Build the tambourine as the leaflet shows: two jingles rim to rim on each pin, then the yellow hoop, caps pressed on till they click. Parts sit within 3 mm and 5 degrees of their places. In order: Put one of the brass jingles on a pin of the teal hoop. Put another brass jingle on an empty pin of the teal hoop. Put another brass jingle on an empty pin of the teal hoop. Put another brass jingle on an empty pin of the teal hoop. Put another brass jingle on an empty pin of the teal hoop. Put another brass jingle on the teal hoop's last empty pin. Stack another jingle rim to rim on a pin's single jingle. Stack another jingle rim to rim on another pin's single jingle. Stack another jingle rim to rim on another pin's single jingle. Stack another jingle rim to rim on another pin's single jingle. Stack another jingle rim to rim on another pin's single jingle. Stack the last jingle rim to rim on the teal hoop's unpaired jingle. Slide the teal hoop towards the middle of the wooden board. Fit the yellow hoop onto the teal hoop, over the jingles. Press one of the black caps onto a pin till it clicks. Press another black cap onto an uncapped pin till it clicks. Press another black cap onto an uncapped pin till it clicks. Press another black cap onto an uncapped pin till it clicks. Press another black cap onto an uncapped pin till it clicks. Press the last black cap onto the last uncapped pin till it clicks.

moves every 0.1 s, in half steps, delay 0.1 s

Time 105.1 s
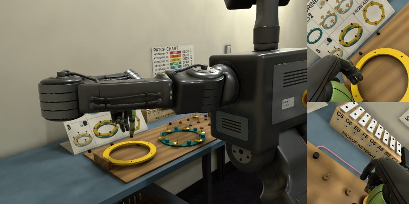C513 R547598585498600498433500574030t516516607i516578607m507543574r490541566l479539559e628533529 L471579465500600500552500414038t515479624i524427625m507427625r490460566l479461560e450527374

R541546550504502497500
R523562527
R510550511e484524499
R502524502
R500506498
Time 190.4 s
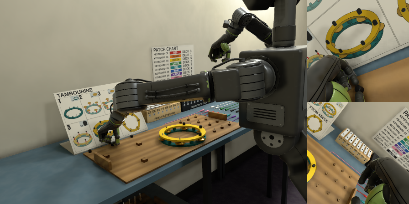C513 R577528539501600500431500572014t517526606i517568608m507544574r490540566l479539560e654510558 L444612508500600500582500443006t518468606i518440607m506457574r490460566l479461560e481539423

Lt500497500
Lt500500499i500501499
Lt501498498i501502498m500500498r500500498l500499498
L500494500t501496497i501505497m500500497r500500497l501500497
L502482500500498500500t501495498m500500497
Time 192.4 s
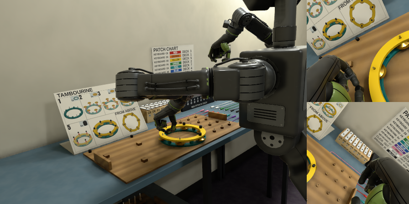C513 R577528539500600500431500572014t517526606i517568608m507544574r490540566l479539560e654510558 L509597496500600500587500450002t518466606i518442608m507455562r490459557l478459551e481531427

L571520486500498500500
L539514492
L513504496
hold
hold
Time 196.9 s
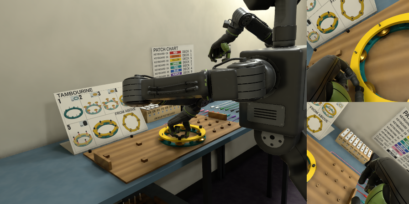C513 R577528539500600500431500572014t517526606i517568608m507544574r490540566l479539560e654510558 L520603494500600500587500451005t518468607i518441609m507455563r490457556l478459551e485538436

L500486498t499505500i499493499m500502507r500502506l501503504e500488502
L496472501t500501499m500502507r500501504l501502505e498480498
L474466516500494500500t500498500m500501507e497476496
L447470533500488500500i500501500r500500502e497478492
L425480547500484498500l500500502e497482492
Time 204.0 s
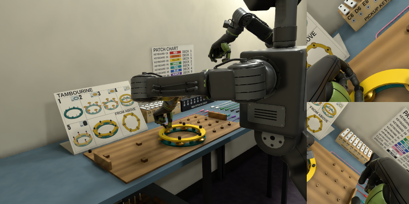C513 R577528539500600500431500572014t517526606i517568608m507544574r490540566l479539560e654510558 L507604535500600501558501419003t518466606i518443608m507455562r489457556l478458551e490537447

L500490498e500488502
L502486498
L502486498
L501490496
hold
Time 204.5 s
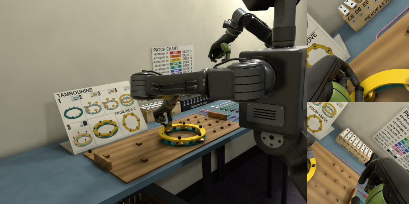C513 R577528539500600500431500572014t517526606i517568608m507544574r490540566l479539560e654509558 L507603535500600500558500419003t518466607i518443608m507455562r489457556l478458551e490536447

hold
hold
L500502498t500490495i502511494
L500506498t500498499i500502499
L500504498t500502500i500498500
Lt500504500i499496499
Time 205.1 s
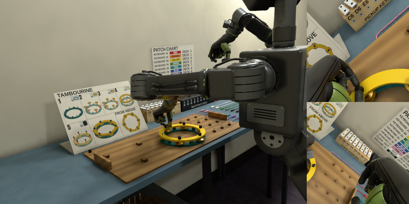C513 R577528539500600500431500572014t517526606i517568608m507544574r490540566l479539560e654509558 L507604535500600500558500419003t518466607i518443608m507455562r489457556l478458551e490536447

Lt500508499i499491499m500501502r500501501l500501501
Lt499510500i499490499m500501506r501503503l500500503
L499486496t499504500i499493500r500502506l500501504
L495472495500498500500m500500506r500500505l500501503
L469466481500490500500t500497500m500500506r500500503l501503504
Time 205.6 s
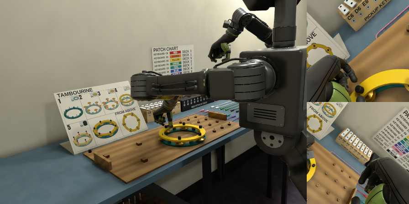C513 R577528539500600500431500572014t517526606i517568608m507544574r490540566l479539560e654509558 L507603535500600500558500419018t517477607i517432607m507456567r490460559l478459554e490536447

L438468466500482500500i500501500r500500502l501502503
L414480455500476500500m500500504r500500502l501501503e476482453
L405492451500474500500r500500502
L401496449500472500500r500500502l500500502
L401498449500472500500r500500502
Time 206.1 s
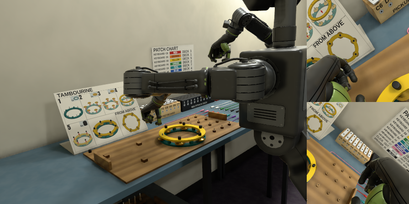C513 R577528539500600500431500572014t517526606i517568608m507544574r490540566l479539560e654509558 L490597526500600500571500430014t517474607i517433608m507456574r490460564l479461558e485532437

L403498449500472500500e485496458
L401498449500472500500e490496463
L401498451500474500500e491498467
L401498449500474500500e493500471
L403500449500472502500e494502477
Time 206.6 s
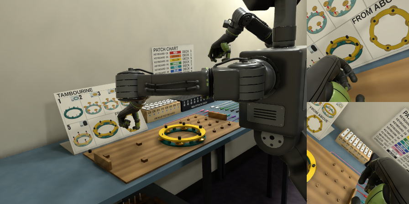C513 R577528539500600500431500572014t517526606i517568608m507544574r490540566l479539560e654509558 L463597513501600500587500450014t517473607i517433608m507456574r490460566l478461560e481532426

L403496449500472502500
L403498449500474500500
L401496449500474500500
L407508452500474502500
L412518456500472502500e503514516
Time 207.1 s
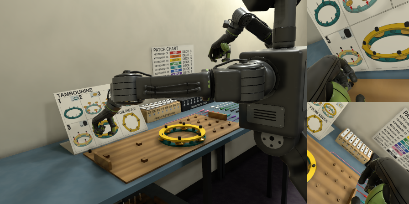C513 R577528539500600500431500572014t517526606i517568608m507544574r490540566l479539560e654510558 L437597500501600500596499473014t517473607i517433608m507456574r490460566l478461560e480533420

L438540468500476502500e506518523
L467552481500480502500
L489538492
L500512498
L502498498
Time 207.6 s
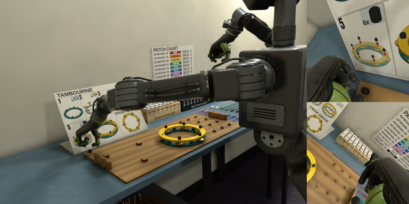C513 R577528539501600500431500572014t517526606i517568608m507544574r490540566l479539560e654509558 L422607493500600500600500492014t517473607i517433608m507456574r490460566l478461560e481538425

hold
L502500500t500495500i500505500
L502510502
L502518502
L502520502i500505500
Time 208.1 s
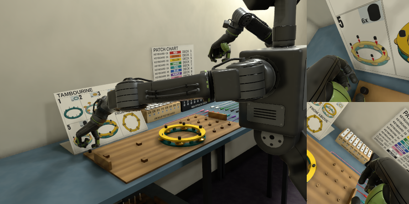C513 R577528539500600500431500572014t517526606i517568608m507544574r490540566l479539560e654509558 L422608493500600500600500492009t517470607i518436608m507456574r490460566l478461560e481539425

L502516500t500499500i500505500
L502508498t500498500
Lt500497500i500505500
Lt500500499i500501499
Lt501499498i501503498m500500499r500500499l501500499
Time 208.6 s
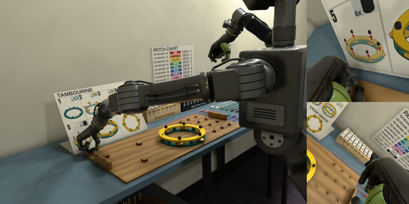C513 R577528539501600500431500572014t517526606i517568608m507544574r490540566l479539560e654509558 L422612493500600500600500492004t517467607i518441608m507456574r490460566l478461560e482541426

Lt501496497i501505497m500500497r500500497l501500497
Lt501495497
L502492500t500494498i501506498m500500497r500500497
L502482500m500500497r500500497l501499497
L508454501500508500500m500500497
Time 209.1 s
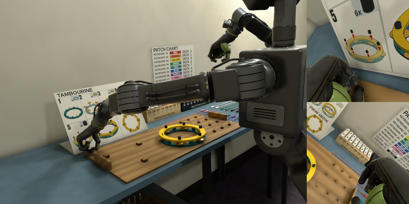C513 R577528539501600500431500572014t517526606i517568608m507544574r490540566l479539560e654509558 L422612493500600500600500492002t518466605i518442608m507456571r490460563l479461557e482541426

L521430503500518500500m500500497r500500497
L546432509500524500500m500500497r500499497l500500498
L571450513500528500500e492468463
L588474518500528498500i501507496m500500497r500499497l500500498e495474470
L597490521500526498500
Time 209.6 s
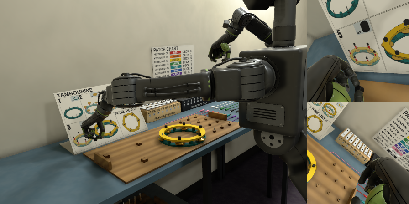C513 R577528539501600500431500572014t517526606i517568608m507544574r490540566l479539560e654509558 L431598495499600500597501476002t517466606i519442608m507456567r490459559l479460553e480533418

L599498520500526498500m500500497r500499498l500499498
L599498520500528500500
L599500520500528500500
L599500520500528498500
L599498520500528498500e500494512
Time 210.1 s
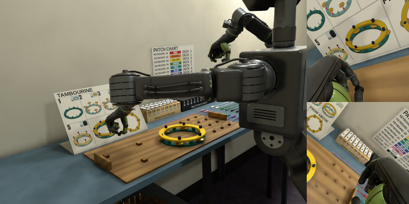C513 R577528539501600500431500572014t517526606i517568608m507544574r490540566l479539560e654510558 L457597501499600500588501452002t517466606i518442608m507456563r490458556l478459551e479532414

L599498520500528500500
L599498520500528500500
L599500520500526498500
L599500520500526498500
L594502519500526500500e506498536
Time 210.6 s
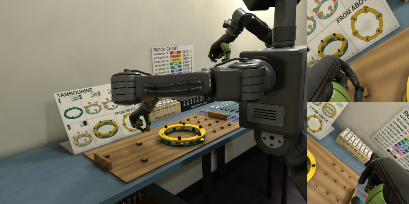C513 R577528539501600500431500572014t517526606i517568608m507544574r490540566l479539560e654509558 L483597507500600500573500431002t517466606i518442608m507456563r490458556l478459551e480532418

L582510517500524500500
L561516512500520500500
L533514505500512498500
L510504500
hold
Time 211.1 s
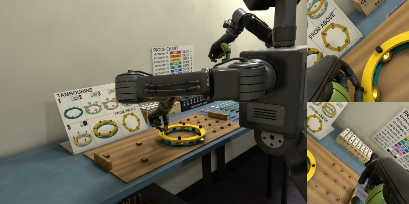C513 R577528539500600500431500572014t517526606i517568608m507544574r490540566l479539560e654509558 L502600511500600500558500419002t517466606i518442608m507456563r490458556l478459551e481533425

hold
L500500498
L500504498
L500508498
L500508498
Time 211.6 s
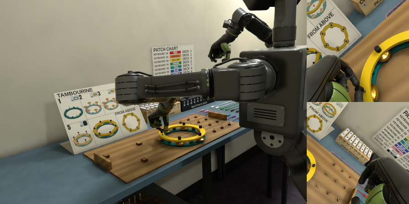C513 R577528539500600500431500572014t517526606i517568608m507544574r490540566l479539560e654509558 L502601511500600500558500419002t517466606i518442608m507456563r490458556l478459551e481534425

L500510498
L500510498
hold
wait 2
Lt501491496i502511493m500499500l500499500
L500500498t502486493i503515490
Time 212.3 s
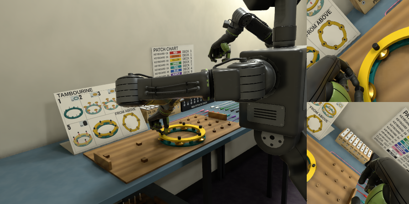C513 R577528539500600500431500572014t517526606i517568608m507544574r490540566l479539560e654509558 L502603511500600500558500419002t517466606i518442608m507456563r490458556l478459551e481535425

L500504498t502485492i504516489r499499500
L502510498t502484492i504517489
L502512498
L501514496
L502514498
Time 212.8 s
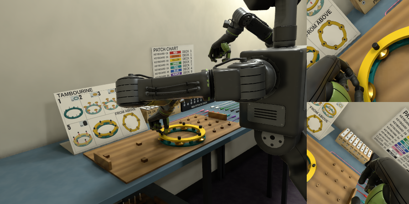C513 R577528539500600500431500572014t517526606i517568608m507544574r490540566l479539560e654509558 L502604511500600501558501419002t518466606i518443607m507455563r490457556l478458551e481536425

hold
L501506496
L501498496
L502492498
L502488498
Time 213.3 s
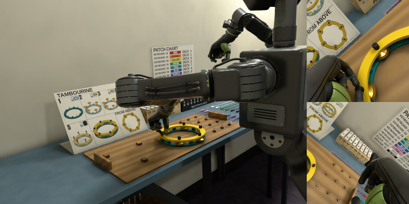C513 R577528539501600500431500572014t517526606i517568608m507544574r490540566l479539560e654509558 L502604511500600500558500419002t518466606i518443608m507455563r490457556l478458551e481536425

L502488498
hold
hold
L500494498
L500496498t501487494i503513492
L500502498t500496498i501505497
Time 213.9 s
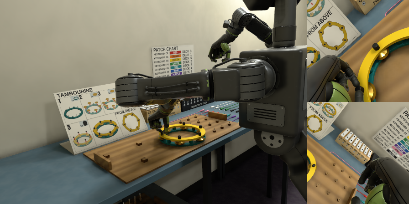C513 R577528539500600500431500572014t517526606i517568608m507544574r490540566l479539560e654509558 L502602511500600500558500419002t518466607i518443608m507455563r490457556l478458551e481535425

L500508498t500501500i500499500
Lt500504501i500497500
Lt500506501i499495500
Lt499516500i498481499m500501505r500501502l501502502
L502498498t498517503i497478502m500502507r500502506l501503503
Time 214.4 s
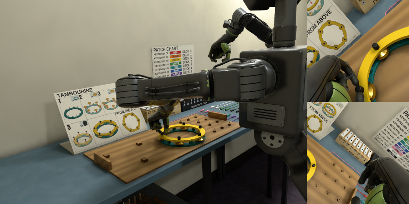C513 R577528539500600500431500572014t517526606i517568608m507544574r490540566l479539560e654509558 L502603511500600500558500419009t518471607i518439608m507455563r490457556l478458551e481536425

L502484498t498513502i498483502m500502508r500501504l501502505e501486504
L501466496i499493502m499500506r500501503
L503448493500508500500r500500502l500500503
L504436487500518500500m500499502r500500502
L505426479500524500500r500500502l500500502
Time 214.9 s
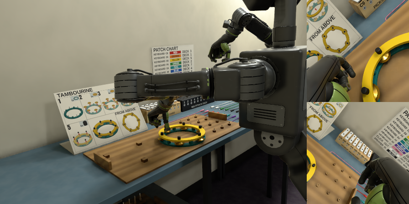C513 R577528539500600500431500572014t517526606i517568608m507544574r490540566l479539560e654509558 L502596510500600500555500416034t516487610i515419610m506456573r490459562l478461557e481532424

L508422472500526500500m500500501r500500502e495452454
L512424462500528500500r500500502l501500502
L515432453500528500500r500500502
L515448453500522500500
L514464459500518500500r500501501
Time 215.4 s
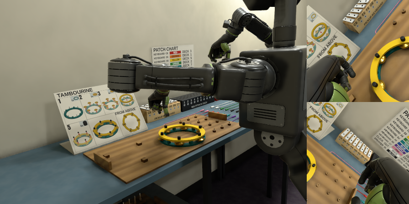C513 R577528539500600500431500572014t517526606i517568608m507544574r490540566l479539560e654509558 L505577501500600500533501406034t516487610i515419611m506456574r490459565l479461559e480521411

L508482476r500501501
hold
L500498498
hold
hold
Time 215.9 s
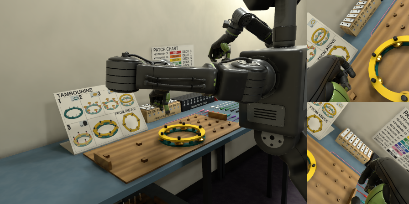C513 R577528539501600500431500572014t517526606i517568608m507544574r490540566l479539560e654509558 L506574497500600500527500404034t516487610i515419611m506456574r490460566l479461559e480520405

L502498498
hold
hold
hold
hold
hold
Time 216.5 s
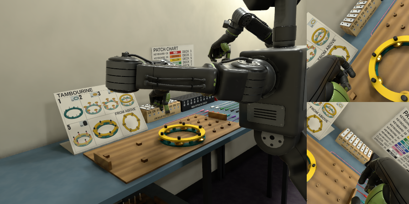C513 R577528539501600500431500572014t517526606i517568608m507544574r490540566l479539560e654509558 L506574497500600500527500404034t516487610i515419611m506456574r490460566l479461559e480520405

hold
hold
hold
hold
hold
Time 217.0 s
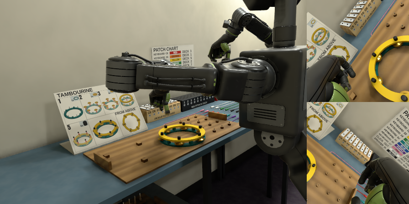C513 R577528539501600500431500572014t517526606i517568608m507544574r490540566l479539560e654509558 L506574497500600500527500404034t516487610i515419611m506456574r490460566l479461559e480520405

done
